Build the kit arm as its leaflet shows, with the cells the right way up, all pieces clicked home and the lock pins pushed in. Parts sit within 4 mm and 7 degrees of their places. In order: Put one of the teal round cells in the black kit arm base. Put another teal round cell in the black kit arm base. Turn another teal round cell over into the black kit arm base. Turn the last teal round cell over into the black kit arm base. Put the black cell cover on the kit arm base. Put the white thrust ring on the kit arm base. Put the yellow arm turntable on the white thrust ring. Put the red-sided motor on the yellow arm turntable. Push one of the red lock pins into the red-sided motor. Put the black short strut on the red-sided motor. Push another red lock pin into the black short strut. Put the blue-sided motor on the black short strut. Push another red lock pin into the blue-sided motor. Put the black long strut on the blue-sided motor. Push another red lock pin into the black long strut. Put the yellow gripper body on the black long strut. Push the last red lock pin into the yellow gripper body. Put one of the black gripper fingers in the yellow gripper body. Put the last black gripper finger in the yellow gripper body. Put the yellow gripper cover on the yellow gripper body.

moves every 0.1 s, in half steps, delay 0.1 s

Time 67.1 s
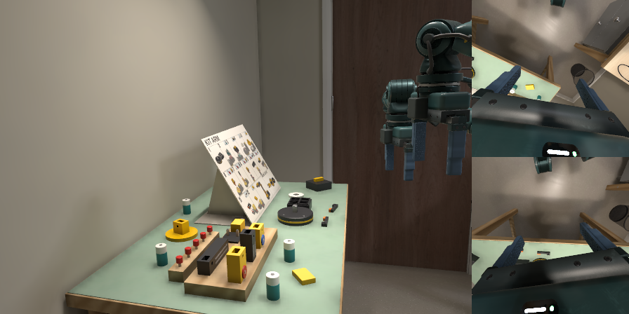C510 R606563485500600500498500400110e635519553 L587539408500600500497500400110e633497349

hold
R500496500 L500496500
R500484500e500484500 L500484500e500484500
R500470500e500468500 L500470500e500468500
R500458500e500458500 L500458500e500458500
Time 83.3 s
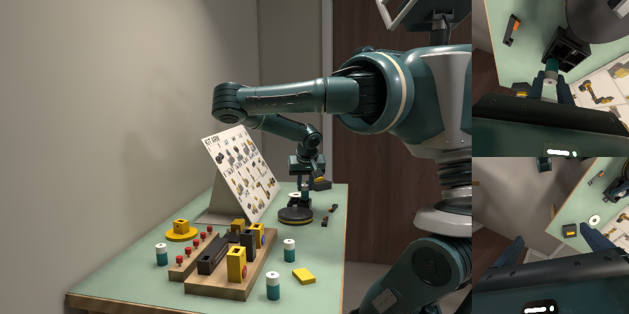C510 R613533573500600500413500451110e686489583 L554585541503587549400501505025e496509473

L499506502
hold
L497506501
L496506498
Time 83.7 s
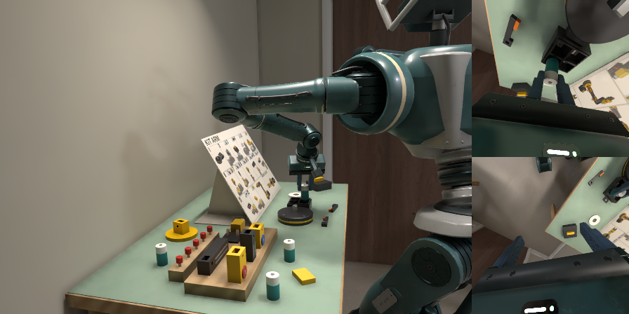C510 R613533573500600500413500451110e687489583 L554585541503587548400501505025e496509473

hold
L498506495
L500506496
L502506496
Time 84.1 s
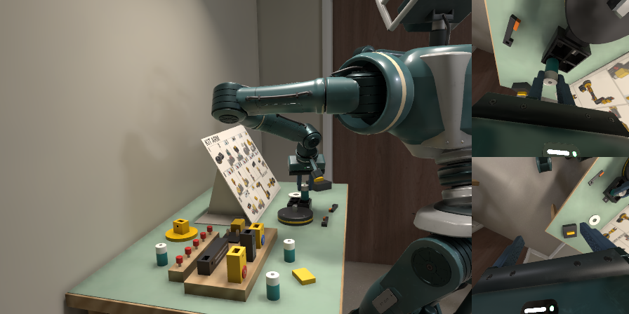C510 R613533574500600500413500451110e687489583 L554585541503587549400501505025e496509472

L504506497
L504506500
L504506502
L499506502
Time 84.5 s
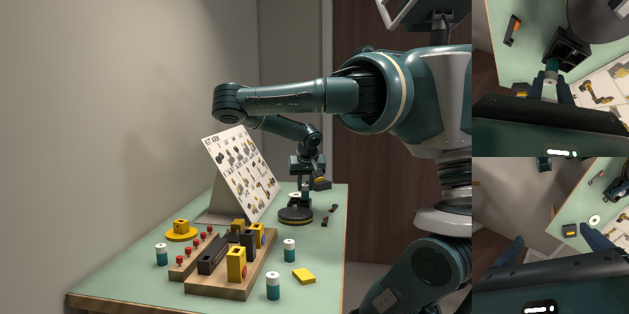C510 R613533573500600500413500451110e686489583 L554585541503587549400500505025e496509473

L496506503
L497508501
L496510498
L497510496
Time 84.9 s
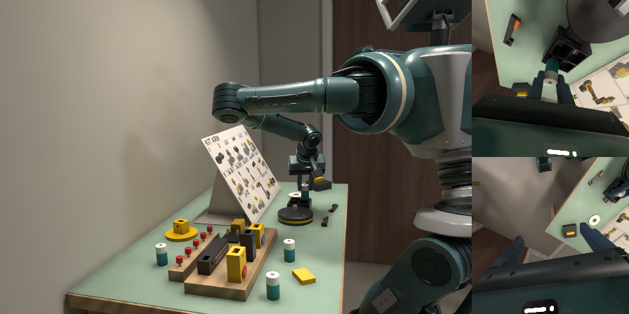C510 R613533573500600500413500451110e687489583 L554585541503587549400501505025e496509473

hold
hold
L499508502
L498506504
L496504503
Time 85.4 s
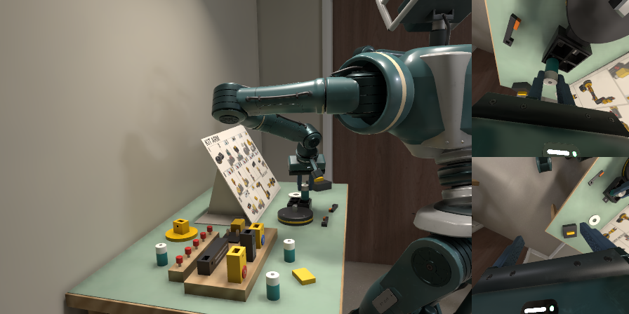C510 R613533573500600500413500451110e686489583 L554585541503587549400501505025e496509473

L493504501
L493504496
L493504492
L496504491
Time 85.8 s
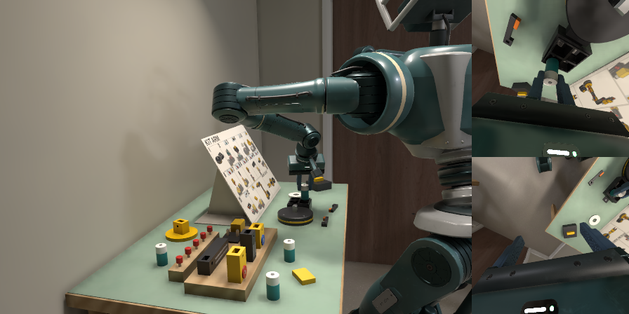C510 R613533574500600500413500451110e687489583 L554585542504587549400502506025e496509473

L501504494
L504504497
L507502499
L505500503
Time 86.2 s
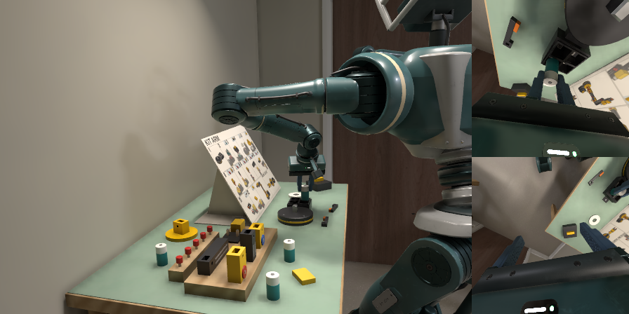C510 R613533574500600500413500451110e686489583 L554586541503587548400501505025e496510473

L503500506
L501498507
L499498506
L498500504
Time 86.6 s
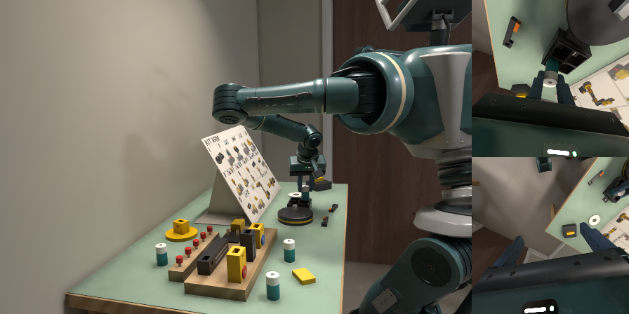C510 R613533573500600500413500451110e686489583 L554586541503588547400500505025e496510474

L497502501
L498502499
hold
hold
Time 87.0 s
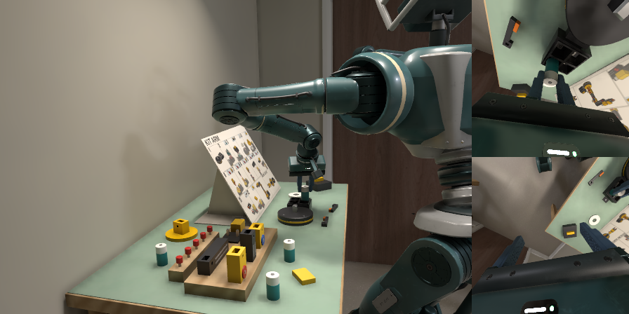C510 R613533573500600500413500451110e687489583 L554586541503588548400501505025e496510473

hold
L500506500
L500514500
L500522500
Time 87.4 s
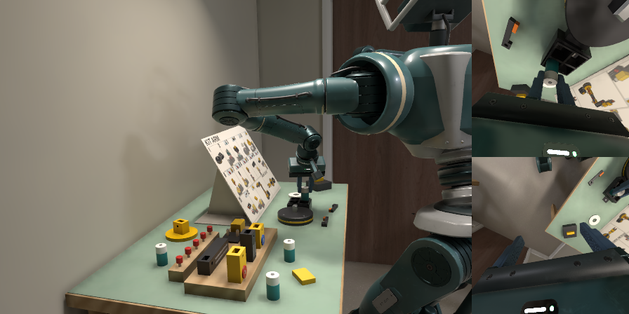C510 R613533574500600500413500451110e687489583 L554587541503588548400501505025e496510473

L500526500
L500520500
L500514500e502502505
hold
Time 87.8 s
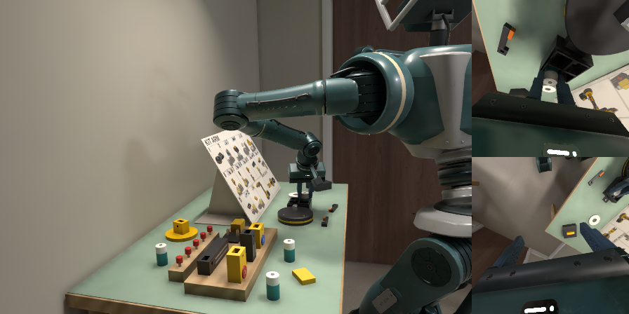C510 R613533574500600500413500451110e687489583 L554592541503588548400501505025e496514474

hold
hold
hold
L500500500
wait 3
L500500500500500500510
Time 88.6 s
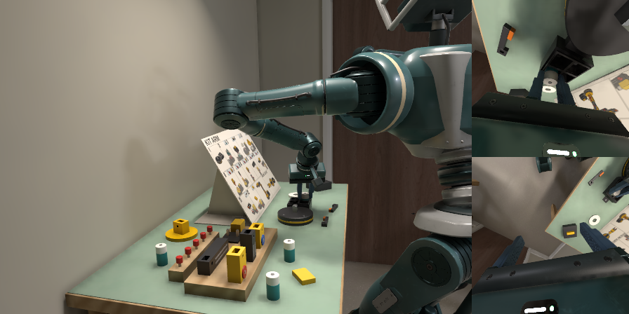C510 R613533574500600500413500451110e687489583 L554592541503588548400501505025e497513475

L500500500500500500508
hold
hold
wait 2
L500488500
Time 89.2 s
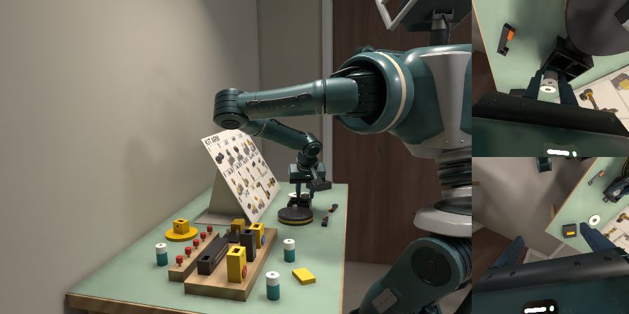C510 R613533574500600500413500451110e687489583 L554592541503588548400501505033e497513475

L498474499
L498456495497500501500
L498446487493500501500
L493450471482498499500
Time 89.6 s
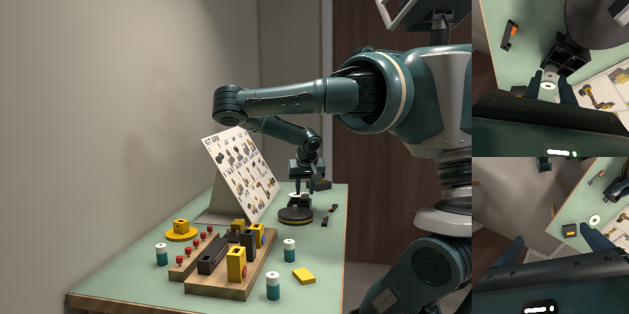C510 R613533574500600500413500451110e687489583 L554587540503588547400501505033e496510473

L489460453473494499500
L487468441466494500500e498454483
L484474432463494501500e501458485
L483478430461492502500
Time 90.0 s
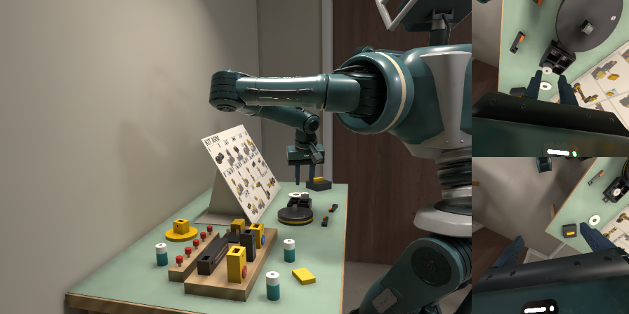C510 R613533573500600500413500451110e687489583 L552577531502595531400502502033e495500469

L483482430462492502500
L486488442470494502500
L489492458477496501500
L493496478487498500500
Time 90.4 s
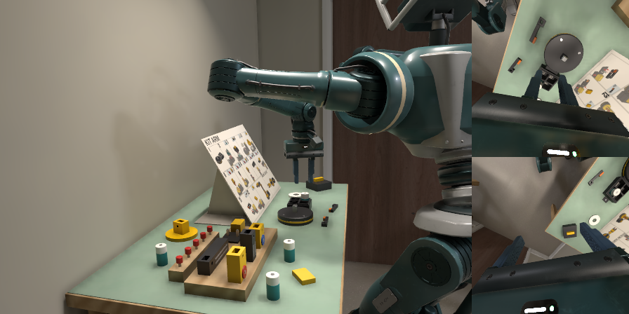C510 R613533573500600500413500451110e687489583 L548573517500600506400500497033e495495465

hold
hold
hold
B499502504
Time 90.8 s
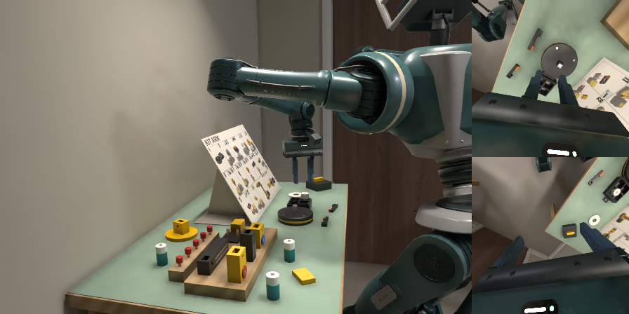C510 R613533574500600500413500451110e687489583 L548573514500600500400500496033e495495465

B496506515
B492513530
B488520545
B485525557
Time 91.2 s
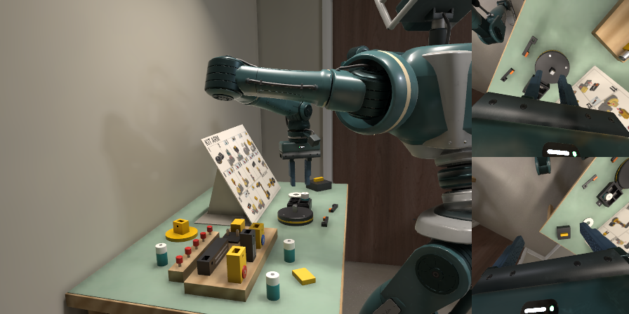C510 R605533569500600500416500445110e680489583 L543573506500600500401500489033e494495456

B483527565
B481528568
B481529569
B483527563
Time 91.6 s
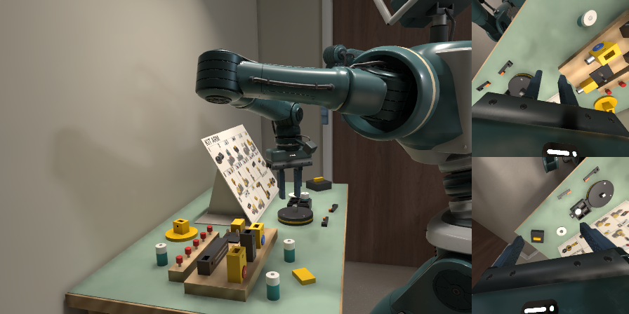C510 R579533549500600500429500430110e652489579 L531573475500600500405500470033e493495419

L500500500 B486523555
B489518543
B493511529
B497504512
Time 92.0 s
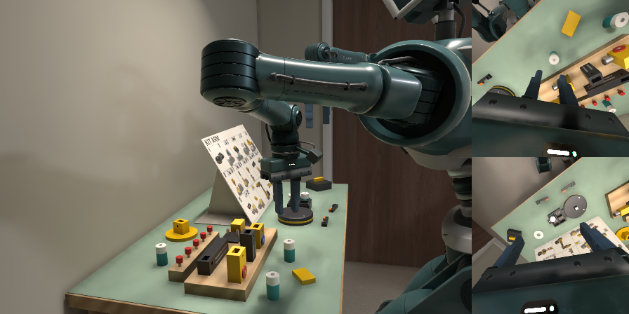C510 R563533531500600500440500420110e627489570 L527573450500600501410501456033e498495386

hold
hold
hold
hold
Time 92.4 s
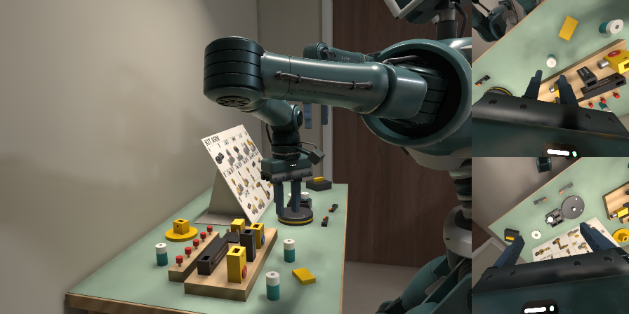C510 R562533530500600500441500419110e625489569 L527573449500600501411500455033e499495382

hold
hold
R505498498495502502500 L501526498500500500518
R511494497486506504500 L502550496
R516490495477510506500 L501552498500498500500
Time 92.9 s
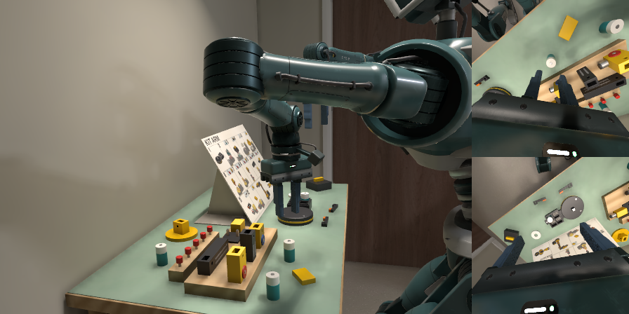C510 R562533530500600498441499420110e625489570 L527575449500600501411500455037e499496383

R522488493468512508500 L500542500
R524488493464512508500 L500530500
R524488493464514508500 L500518500
R524488493466514509500
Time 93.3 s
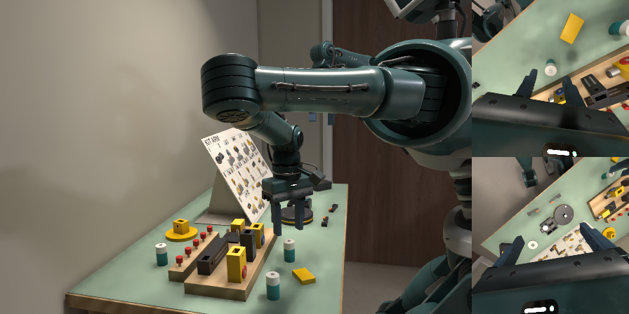C510 R567531529494597477435479427110e636494572 L527584449500600500411500454051e498501385

R526488494466514509500
R526488494466514509500
R524488493466512509500
R526490494464512508500
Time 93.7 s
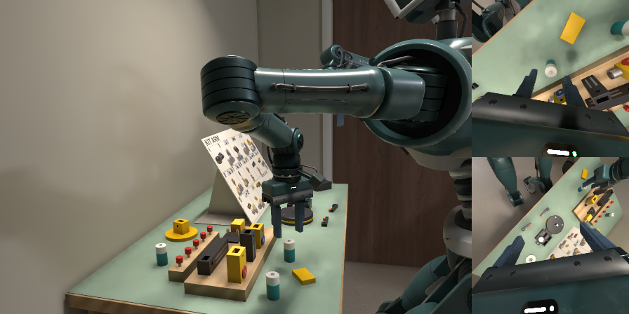C510 R572528527484587454430457443110e651500572 L527585449500600501411500454051e498502385

R525490495466512509500
R520492497474510506500
R513494498482508504500
R505498498490504501500
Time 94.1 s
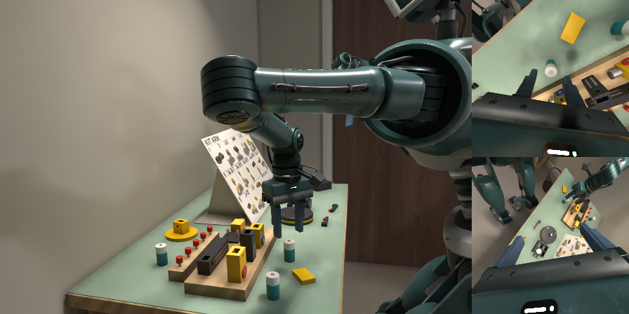C510 R577526526474573437429441462110e664504570 L527585449500600501411500454051e498501385

hold
hold
hold
L501514498
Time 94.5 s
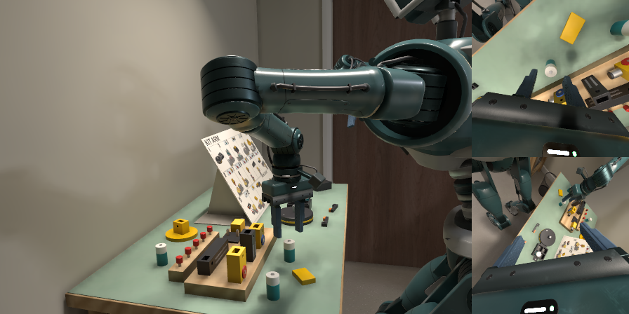C510 R578525526472570434428439466110e666505569 L527585449500600501411500454051e498501385

L499526497499502502500
L498532499
L500532500e497510514
L500526500
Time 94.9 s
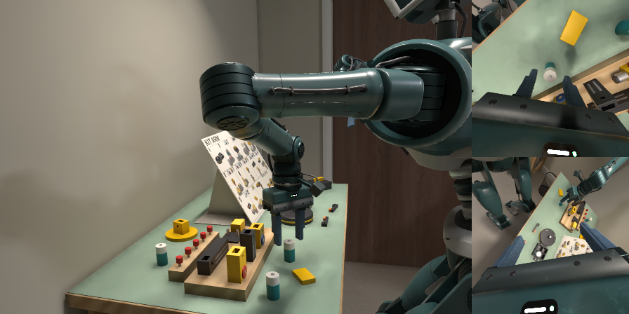C510 R578526526472570434428439466110e666505569 L527591448499600500411500455051e498504386

L500518500
hold
hold
hold
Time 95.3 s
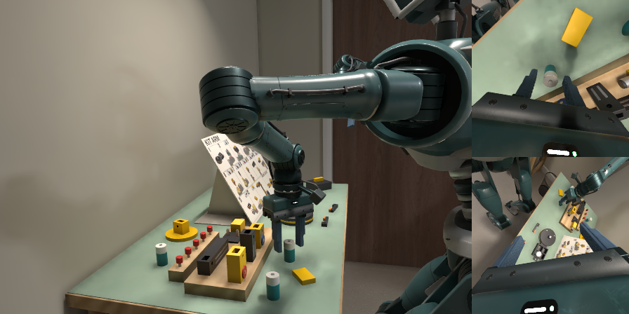C510 R578525526472570434428439466110e666505569 L527594448499600500411500455051e497505388

L498500499500500500460
L500500500500500500460
L500500500500498500460
L500500500500500500463
hold
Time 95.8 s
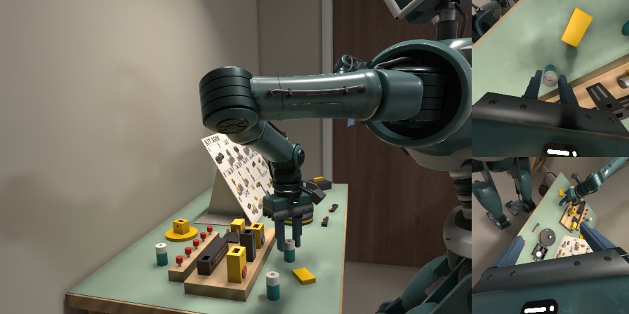C510 R578525526472570434428439466110e666505569 L527594448499600500411500454028e497505388

hold
hold
hold
L500484500
L502468505
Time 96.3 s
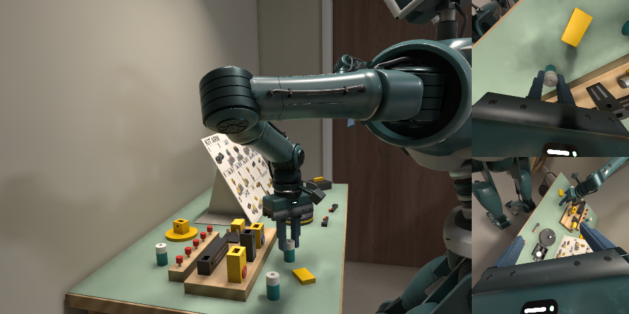C510 R578526526472570434428439466110e666505569 L527594448500600500411500455025e497505388

L506458531
L512458559
L515464581
L518470598e499484604
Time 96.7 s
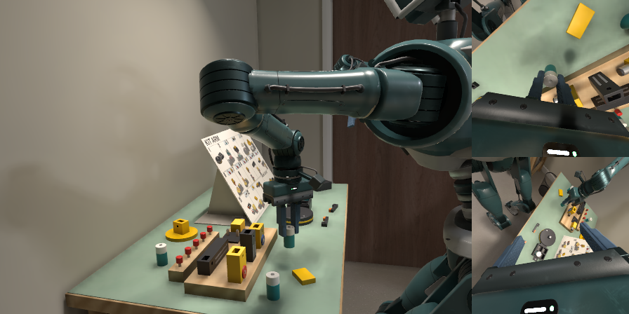C510 R578525526472570434428439466110e666505569 L528586455499600500411500455025e496502393

Re503494499 L521472604e507484610
L520472606e510488599
L521474604e519492596
L521474604
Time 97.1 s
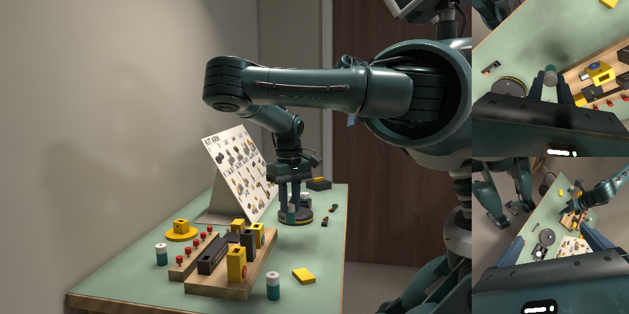C510 R578525526472570434428439466110e666504569 L532580477499600500411499455025e497498416

L521472604
L521474604
L519480603
L519488603e547504582
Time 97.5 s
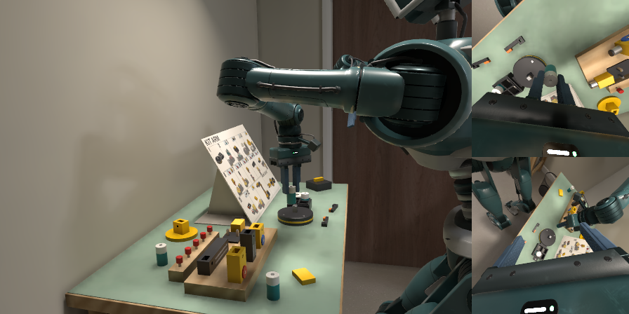C510 R578525526472570434428439466110e666504569 L537574500500600500411500455025e503498436

L519500603
L518514601502498501500
L518528594
L515538583
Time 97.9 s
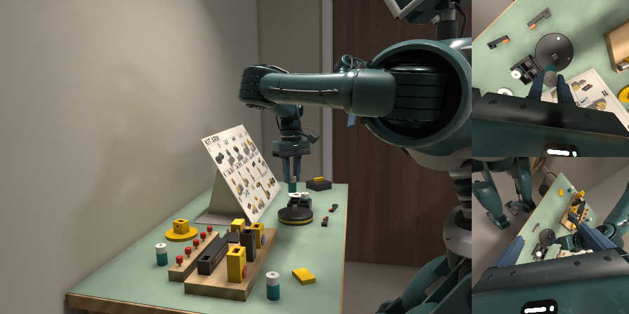C510 R578525526472570434428439466110e666504569 L541574522500600499411500454025e515502454

L510542553
L503542524
L498526508
L497510501
